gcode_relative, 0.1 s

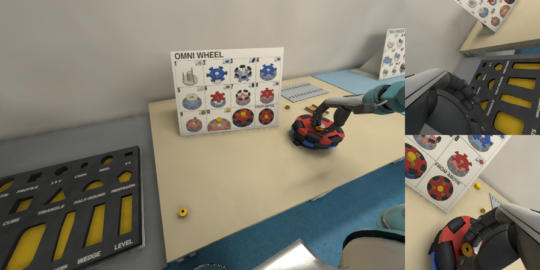R 363 -519 93, 3 -2 -100, 92 -39 3, 26, tips 15 26 125, 24 67 126, 6 68 125. L 363 361 172, 0 0 -100, -82 58 0, 31, tips 15 -24 125, 24 -70 126, 6 -70 125. Base. Head -23 44. Camera 202 -31 383, 66 -27 -70, -38 -92 0

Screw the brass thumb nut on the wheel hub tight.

T1 G91 G1 X0.3 Y0.3 Z0.5 A0.1 B0.0 C7.1 S26.6
T2 G91 G1 X0.0 Y0.0 Z0.0 A0.0 B0.0 C0.0 S31.2
